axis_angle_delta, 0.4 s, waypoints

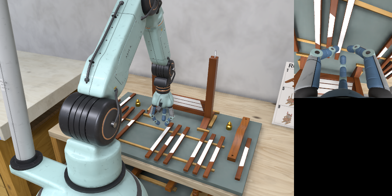R 448 11 95, -1 0 -100, 28 96 -1, 25, tips 0 -20 147, 18 11 146, -18 11 147. Base. Camera -459 -393 787, 77 40 -50, 45 -89 -3

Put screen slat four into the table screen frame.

position: -4.3 0.4 -3.1; rotation: 0.02 -0.04 1.00 14.9; gripper: 2.5; index: 0.1 0.0 0.1; middle: 0.0 0.0 0.0
base: 0.0 0.0 0.0
